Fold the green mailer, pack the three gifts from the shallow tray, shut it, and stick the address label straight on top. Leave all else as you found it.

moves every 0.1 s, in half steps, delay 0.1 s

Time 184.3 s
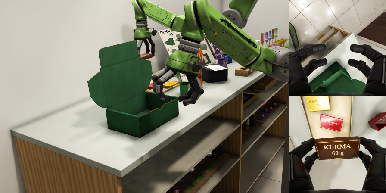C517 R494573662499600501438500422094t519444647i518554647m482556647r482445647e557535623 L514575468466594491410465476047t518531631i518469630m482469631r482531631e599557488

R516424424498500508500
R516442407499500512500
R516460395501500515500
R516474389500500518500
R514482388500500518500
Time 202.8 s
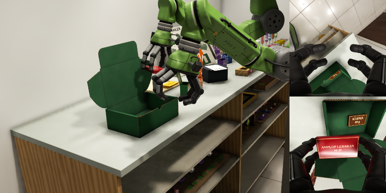C517 R504575565478597493440481423092t519445647i518554647m482555647r482446647e583553585 L514575468466594491410465476047t518531631i518469630m482469631r482531631e599557488

R449542411500498473500
R449544413502500474500
R449544411502500474500
R456552421501498478500
R467568446499498485500
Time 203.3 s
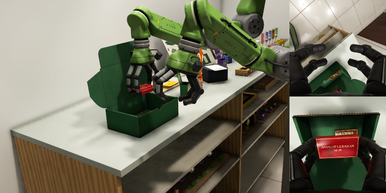C517 R492588542503600496438499422092t519445647i518554647m482555647r482446647e559545572 L514575468466594491410465476047t518531631i518469630m482469631r482531631e599557488

R474586476498500491500
R477596501
R483588515
R491564512
R496536507
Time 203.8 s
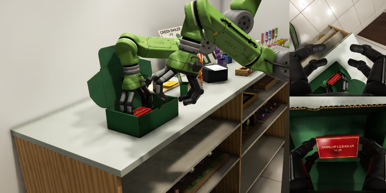C517 R487610540508600495438501422092t519445647i518554647m482555647r482446647e553550570 L514575468466594491410465476047t518531631i518469630m482469631r482531631e600557488

hold
hold
R502498502500500502500
hold
Rt500508501i500486501m500486501r500515501
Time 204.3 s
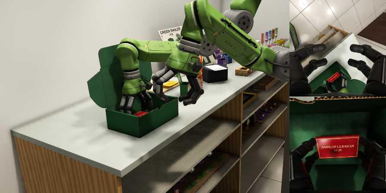C517 R486612541507600495438500422092t519445647i518554647m482555647r482446647e554552571 L514575468466594491410465476047t518531631i518469630m482469631r482531631e599557488

Rt500501500i500500501m500500501r500500501
Rt500499500i500501500m500501500r500499500
Rt500499500i500501500m500501500r500499500
Rt500498500i500501500m500501500r500499500
Rt500498500i500502500m500502500r500498500
Rt500494500i500506500m500506500r500494500
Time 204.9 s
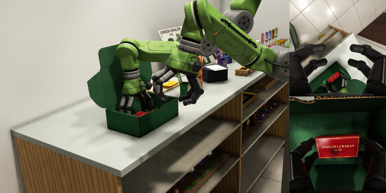C517 R486612541507600495438500422100t519442647i518558647m482558647r482443647e554552571 L514575468466594491410465476047t518531631i518469630m482469631r482531631e599557488

Rt500496500i500504500m500505500r500495500
Rm500502500
hold
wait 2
R507474497
R510430492
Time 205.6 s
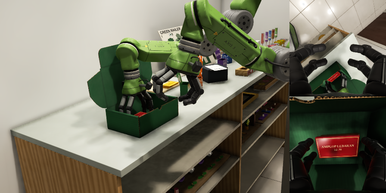C517 R486611541507600495438500422107t519438647i518561647m482562647r482438647e554551571 L514575468466594491410465476047t518531631i518469630m482469631r482531631e599557488

R515400495500500502500
R525396507501500506500
R536412534501500513500
R545430567500500518500
R551446589499500522500
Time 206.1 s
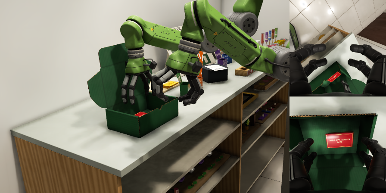C517 R492589544499600494438495422108t519438647i518561647m482562647r482438647e563550575 L514575468466594492410465475047t518531631i518469630m482469631r482531631e599557488

R549452596500500527500
R547452596502500527500
R548450592503500525500
R552448591501500525500
R554448591500500527500e582510536
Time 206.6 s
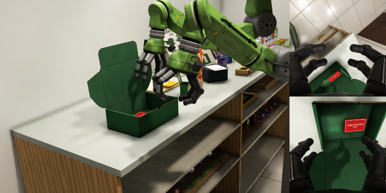C517 R504576567475597493441479422108t519438647i518561647m482562647r482438647e585557587 L514575468466594491410465476047t518531631i518469630m482469631r482531631e599557488

R545450596503500525500
R525452602506500520500
R505454601510500512500
R489456598513502505500
R479462598515502499500
